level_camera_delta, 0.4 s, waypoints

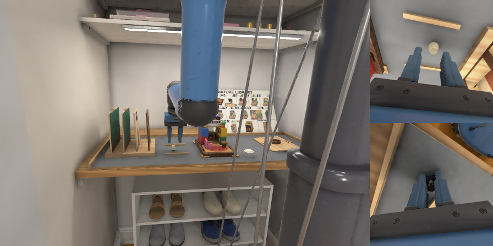R 585 303 834, 0 100 -1, -67 0 -75, 17. L -40 263 830, -3 98 17, -99 -1 -14, 36. Base. Camera 328, 1 22 98, 100 -2 0

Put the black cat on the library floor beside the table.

R497459501500501500496 L500500500 B500500500
